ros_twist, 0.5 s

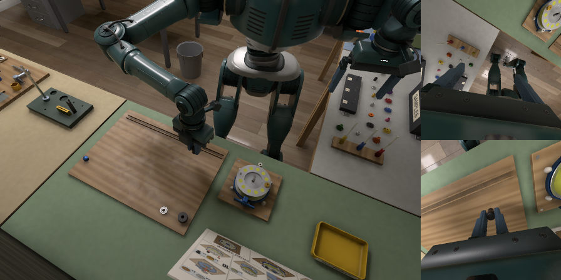R 419 -186 81, 0 0 -100, 40 92 0, 17. L 279 221 276, 0 0 -100, 0 -100 0, 110. Base. Camera 802 -73 681, -58 -10 -81, -19 98 2

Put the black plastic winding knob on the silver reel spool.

right_twist: {linear: {x: 0.072, y: 0.242, z: 0.029}, angular: {x: 0.00, y: 0.01, z: 1.69}}
right_gripper: {position: 0.008}
left_twist: {linear: {x: 0.000, y: 0.000, z: 0.000}, angular: {x: 0.00, y: 0.00, z: 0.00}}
left_gripper: {position: 0.110}
cmd_vel: {linear: {x: 0.000, y: 0.000}, angular: {z: 0.000}}
